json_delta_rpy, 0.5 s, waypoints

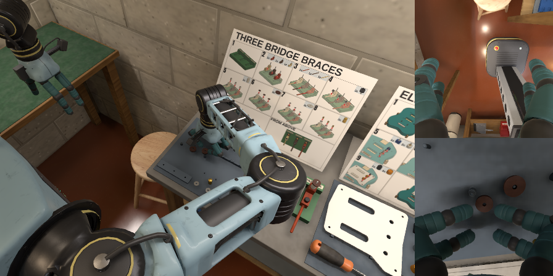R 505 -122 857, 0 0 -100, 18 98 0, 22, tips 19 -19 109, 19 19 109, -19 19 109, -19 -19 109. L 318 250 1047, 0 0 -100, 0 -100 0, 112, tips 19 66 131, 19 -66 131, -19 -66 131, -19 66 131. Base. Camera 93 -344 1553, 51 29 -81, 52 -86 2

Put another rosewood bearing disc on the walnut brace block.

{"right": {"position": {"x": 0.2, "y": 0.5, "z": -12.1}, "rotation": {"roll": -0.1, "pitch": 0.2, "yaw": -0.1}, "thumb": {"thumb_x": 0.0, "thumb_y": 0.0, "thumb_z": -0.1}, "index": {"index_x": 0.0, "index_y": -0.3, "index_z": -0.1}, "middle": {"middle_x": 0.0, "middle_y": 0.0, "middle_z": -0.3}, "ring": {"ring_x": 0.0, "ring_y": -0.3, "ring_z": 0.1}}, "left": {"position": {"x": 0.1, "y": -0.1, "z": 0.0}, "rotation": {"roll": 0.0, "pitch": -0.1, "yaw": 0.0}}, "base": {"forward": 0.1, "left": -0.3, "turn_left": 0.0}}
